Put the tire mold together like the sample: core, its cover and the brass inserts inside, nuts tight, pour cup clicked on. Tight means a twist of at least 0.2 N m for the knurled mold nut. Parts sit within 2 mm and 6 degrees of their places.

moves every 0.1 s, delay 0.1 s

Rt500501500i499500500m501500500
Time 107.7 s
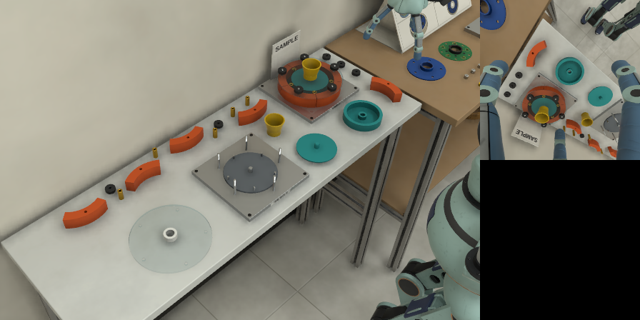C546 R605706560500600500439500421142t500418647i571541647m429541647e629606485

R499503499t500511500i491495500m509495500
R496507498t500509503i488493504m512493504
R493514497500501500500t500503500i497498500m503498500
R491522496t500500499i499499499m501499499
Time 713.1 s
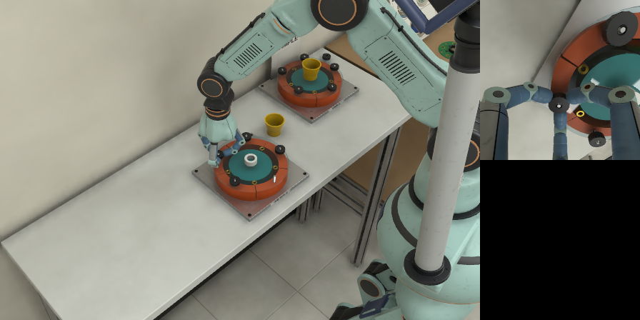C546 R489756502500600500570500428022t500481632i515509631m483510632e549633484

R500499500500546500500
R500500500500551500500i496498498
R500500501500552500500t500503498m504495497
R500499501500553500500t500504498i495497497m505495497
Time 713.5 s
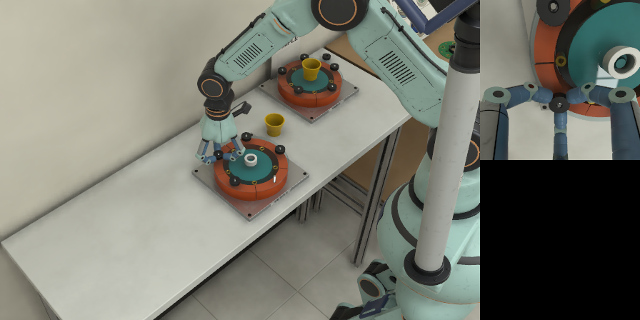C546 R489756501500600500509500400022t500481632i515508631m483511632e549632484

R500500501500553500500
R499500501500553500500i494497497
R499500501500553500500
R500500501500553500500m504494497
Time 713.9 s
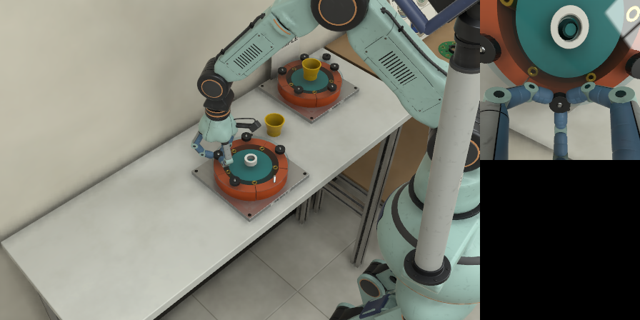C546 R489756501500600500435500424021t500482632i516508631m484511632e549632484

R500500501500552500500
R500500502500552500500
R501500502499553500500
R501500501499553500500
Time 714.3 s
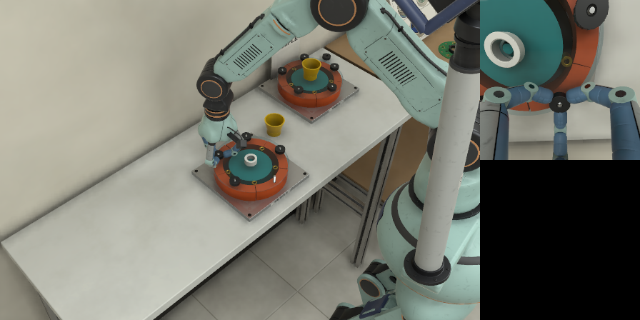C546 R489756501500600501402500482021t500481632i516508631m484510632e549633484

R501500501500553500500
R501500501500553500500
R501500501500553500500
R501500500500553500500
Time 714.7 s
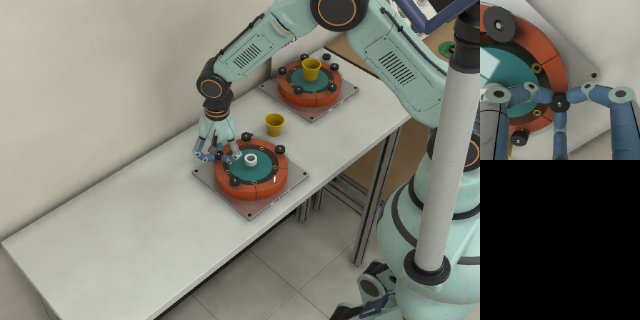C546 R489756501500600500418500558021t500481632i516508631m484510632e549633484

R501500500500553500500
R501500500500552500500t500505498i494497497m506497497
R501500500500552500500
R501499500500553500500
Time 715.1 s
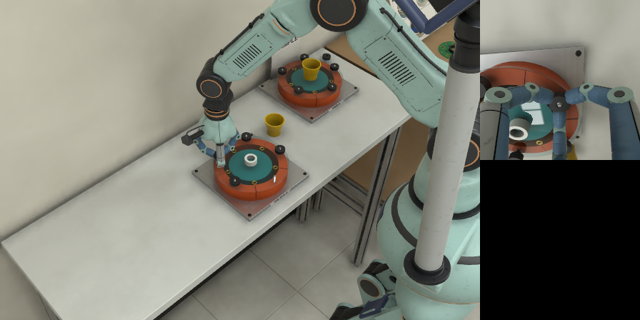C546 R489757502500600500494500600018t500483631i515507631m485509631e548633484

R500499500500553500500
R500500500500553500500
R500500500500553500500i493498497
R500500500500553500500
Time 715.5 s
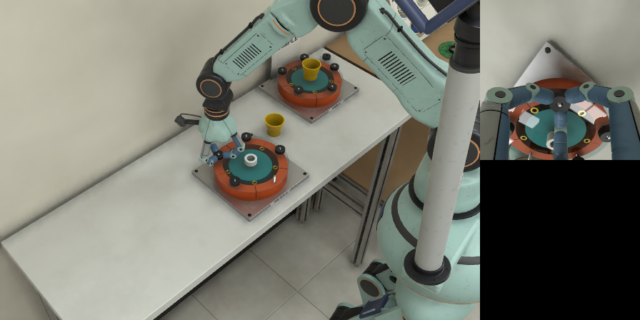C546 R489757501500600500567500575018t500483631i515507631m486509631e548633484

R500500500500552500500t500502499i495500498m502497498
R500499500500544500500m501496498
R501499500500533500500i494502498m501494498
R501500499500520500500t500503498i493502497m502492497
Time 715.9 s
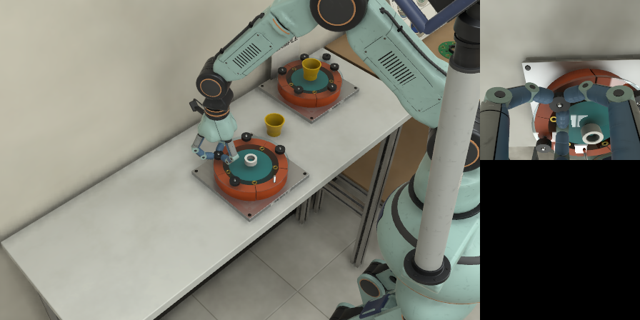C546 R489756502500600500599500514019t500482632i516505631m487512631e548633484

Rt500504498i492501497m502491497
Rt500505497i492500496
R500500500500499500500
Ri491501496
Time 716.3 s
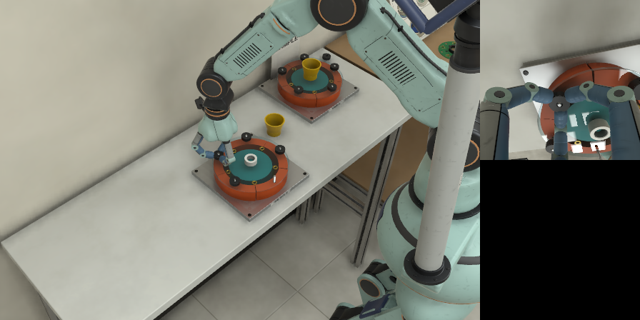C546 R489756501500600499600500503019t500482632i516506632m485510631e549633484

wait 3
Rt500502499i496500499m502497499
Rt500499500i500499500m501500500
Rt500498500i502501500m498501500
Rt500496500i503503500m496501500
Rt500494500i505505500m493502500
Ri505505500
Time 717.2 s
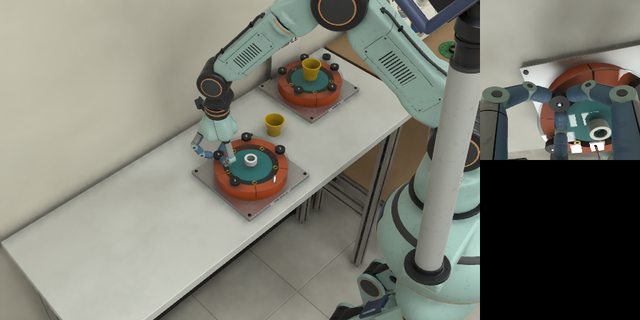C546 R489756501500600499600500504025t500479632i519508632m483511632e549633484

Ri503504500
hold
R500500500500494500500
R499500500500484500500
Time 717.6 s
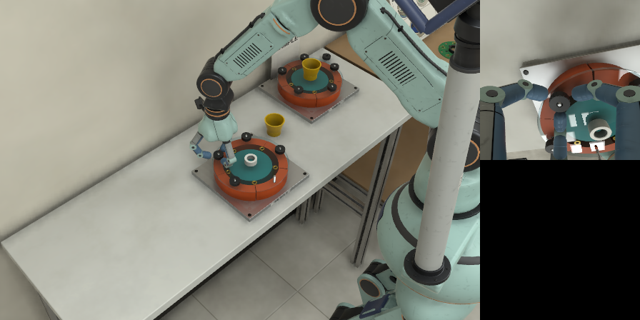C546 R489756501500600500600500504035t500474632i522512632m478513632e549633484

R499500500500470500500
R500501500500457500500
R500501500500450500500
R501500500500447500500
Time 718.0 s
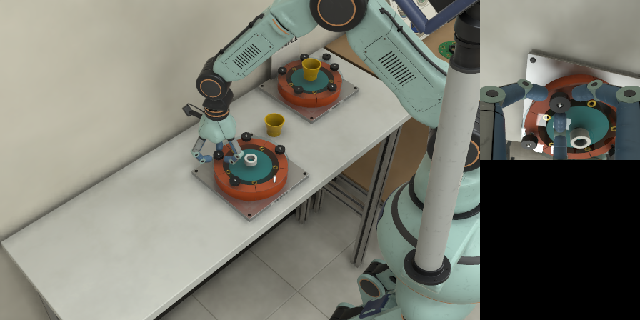C546 R489757501500600500585500553035t500474632i522513632m478513632e548633484

R501499500500446500500
R500499500500447500500
R500500500500447500500
R500500501500447500500
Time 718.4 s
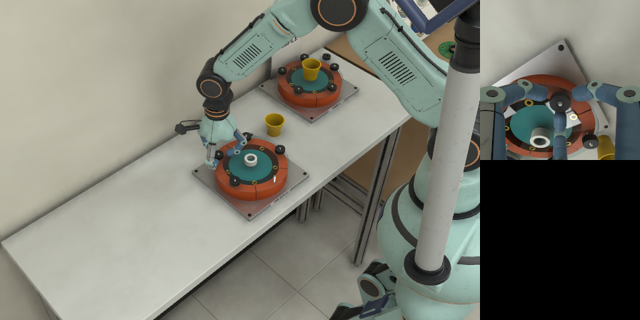C546 R489756501500600500521500598035t500474632i522513632m478513632e548633484

R500500501500453500500
R500500500500464500500
R500500499500477500500
R500499499500490500500
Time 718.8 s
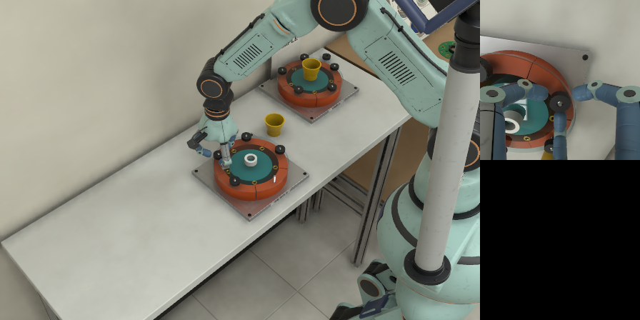C546 R489756502500600501459500591035t500474632i522513632m478513632e549633484

R500500500
hold
hold
Rt500513500i490494500m510494500
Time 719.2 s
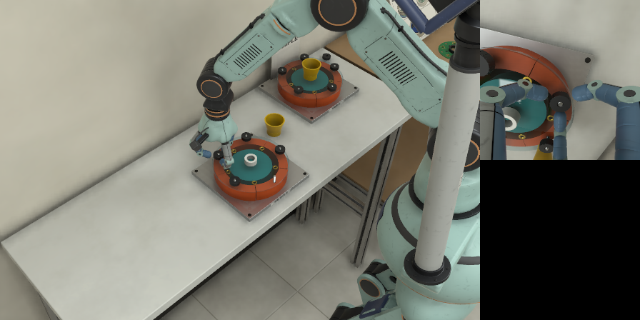C546 R489756501500600501455500589035t500474632i522513632m478513632e549633484

hold
Rt500511500i490494500m510494500
Rt500499498i498499498m501499498
Rt500503495i492495493m507495493
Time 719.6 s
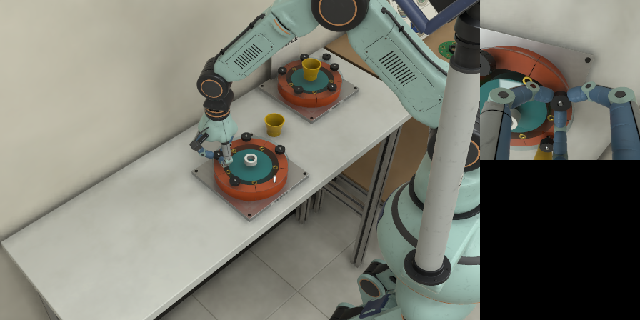C546 R489756501500600501455499589021t500482634i517510634m484510634e549632484

Rt500508492i486492488m513492488
Rt500510493i486492489m514492489
hold
hold
Rm512492491
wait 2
R500499500500502500500
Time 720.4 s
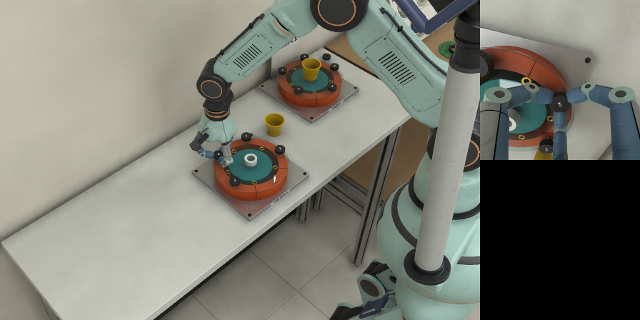C546 R489757501500600500455500589020t500482631i516508631m485509631e548633484

R500499500500507500500
R500499500500511500500
R500498500500512500500
R500498500500512500500
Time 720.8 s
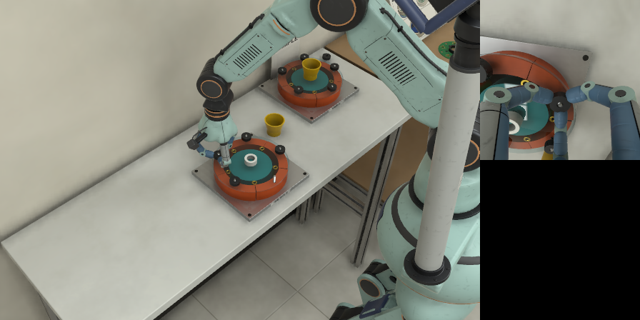C546 R489757501500600500466500594020t500482631i517507631m486510631e548633484

R500498500500513500500
R500499500500513500500i485496490m511489491
R500499500500512500500
R500499500500512500500
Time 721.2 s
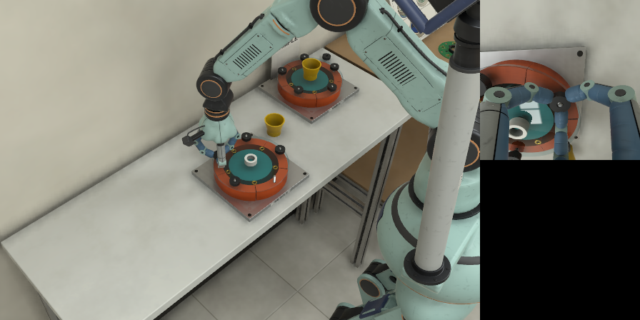C546 R489757501500600500483500599020t500482631i517506631m486510631e548633484

R500499500500512500500
R500499500500512500500
R500499501500512500500i484497491m510488491
R500499501500510500500
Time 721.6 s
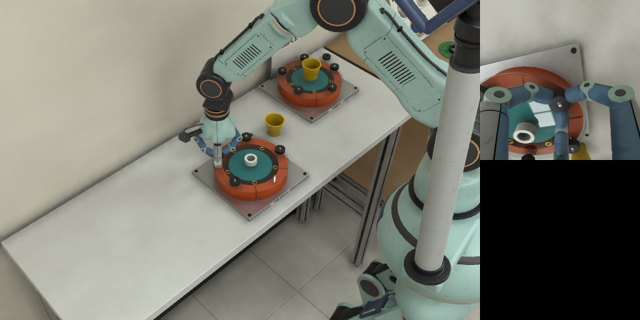C546 R489757502501600500501500600019t500482631i517506631m486511631e548633484

R500499501500507500500
R500499501500506500500i484498491m509487491
R500499500500505500500
R500499500500504500500
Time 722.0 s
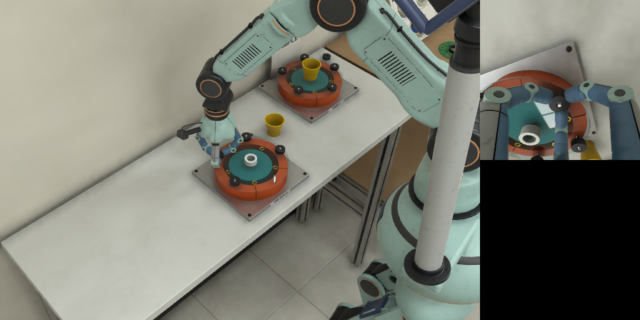C546 R489757502501600500511500599019t500482631i517506631m486510631e548633484

R500499500500504500500
R500499500500505500500i484499491m508486491
R500499500500505500500
R500499500500505500500
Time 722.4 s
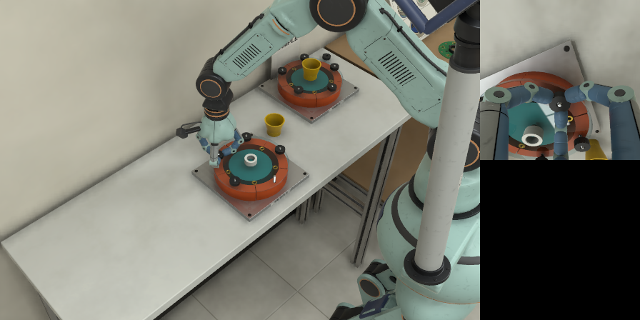C546 R489757502501600500517500599019t500482631i516506631m486509631e548633484

R500499500500504500500
R500499500500504500500
R500499500500505500500
R500499500500505500500
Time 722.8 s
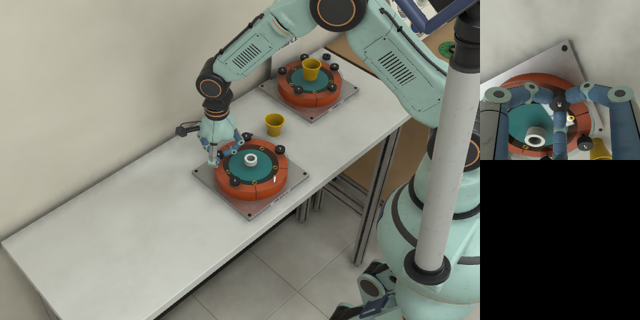C546 R489757502501600500522500598019t500482631i516507631m485509631e548633484

R500499499500505500500
R500499499500505500500
R500499500500505500500
R500499500500505500500
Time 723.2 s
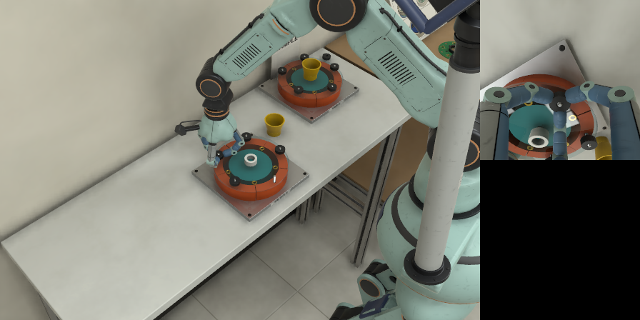C546 R489757502501600500528500596019t500482631i516507631m485509631e548633484

R500499499500505500500i484499491m509487491
R500499499500505500500
R500499499500505500500
R500499500500504500500
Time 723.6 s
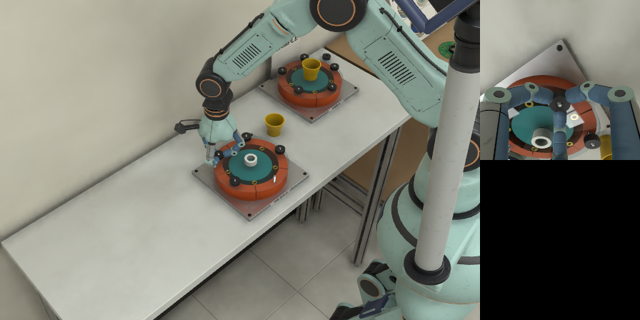C546 R489757501501600500534500594019t500482631i516507631m485509631e548633484

R500499500500505500500
R500499500500505500500
R500499500500505500500
R500499499501505500500
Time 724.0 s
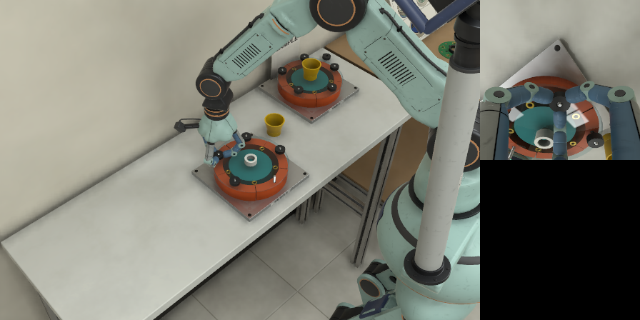C546 R489757502501600499539500592019t500482631i516507631m485509631e548633484

R500500500500499500500i483500491m508486491
hold
hold
hold
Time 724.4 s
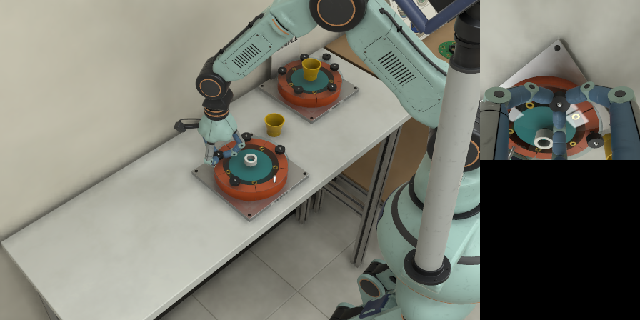C546 R489757502501600499539500592019t500482631i515508631m484508631e548633484

hold
Rt500506497i491498495m507493495
Rt500501499i498500499m501498499
Rt500498500i501501500m499501500
Rt500496500i502502500m497501500
R500500500500500500500t500493501i505504500m493503500
Rt500493500i506505500m492504500
Ri505504501m495503501
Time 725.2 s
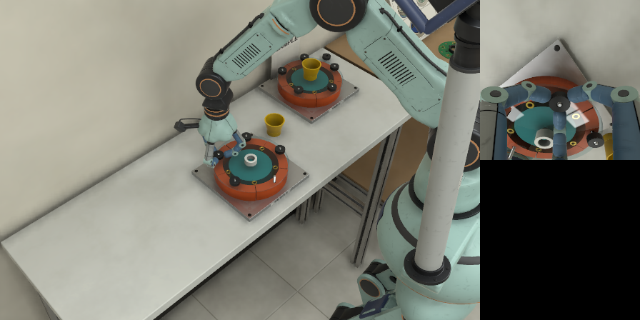C546 R489757502501600499539500592027t500477632i519510631m481510631e548633484

Rt500498500m498502501
hold
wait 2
R500498500
R499494500
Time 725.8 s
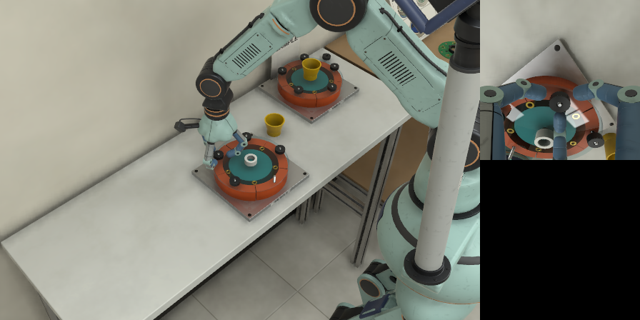C546 R489757502501600499539500592038t500472632i523513632m476513632e548633484

R499490500
R501488501
R503485503
R506485504
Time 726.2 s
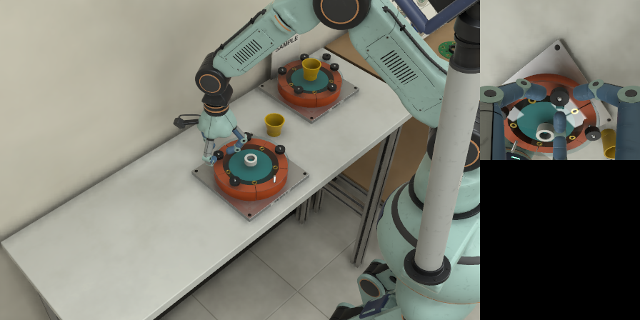C546 R489754502501600499539500592038t500473632i523513632m476513632e550631484

R508490505
R507494506
R504498504
hold
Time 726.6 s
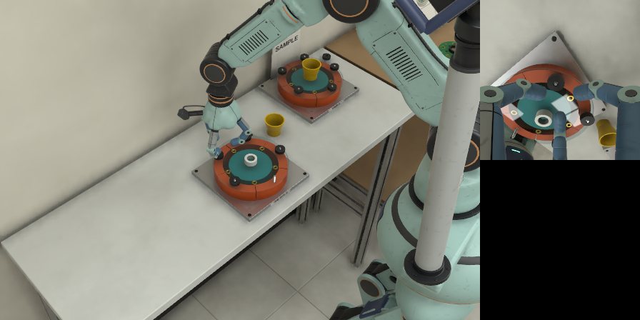C546 R492748504501600499539500592038t500473632i523513632m476513632e554628484

hold
R502499501500499500500
R504498504500497500500
R508498507500494500500
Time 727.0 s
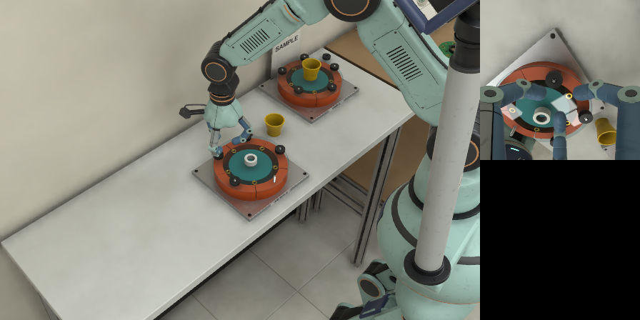C546 R493748504501600499538500593038t500473632i523513632m476513632e554628484

R512497510500491500500
R516496514500488500500
R519495518500486500500
R520493521500483500500
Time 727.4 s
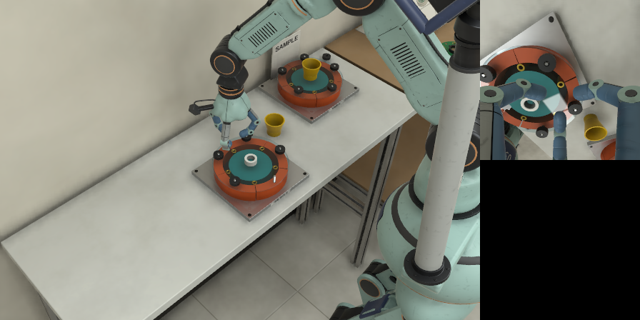C546 R498746510501600499523500597038t500473632i523513632m476513632e557625486

R521492523500482500500
R522493523500482500500
R523493524501482500500
R524494524501481500500
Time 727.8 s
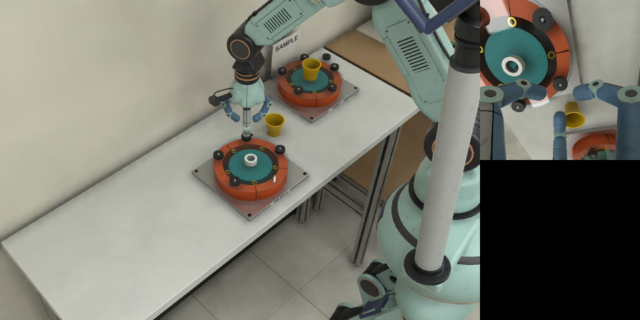C546 R508743519500600499497501600038t500473632i523513632m476513632e563622489

R523495524500481500500
R523497524500481500500
R522497524500481500500
R521498521500481499500
